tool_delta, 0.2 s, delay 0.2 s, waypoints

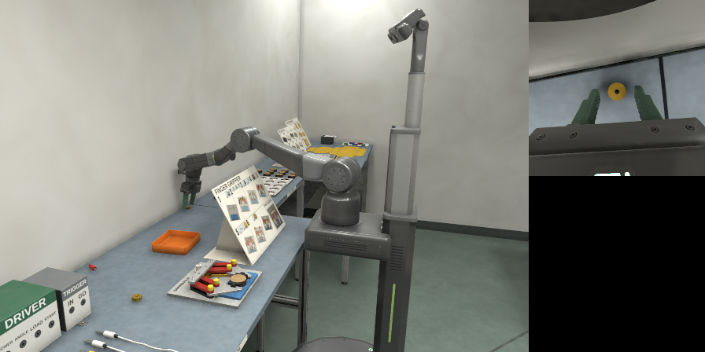R -377 616 1902, -20 97 9, 42 0 91, 50. Base. Camera 644, 0 24 97, 100 0 0

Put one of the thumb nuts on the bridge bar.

R497500510500500500500 B500500500
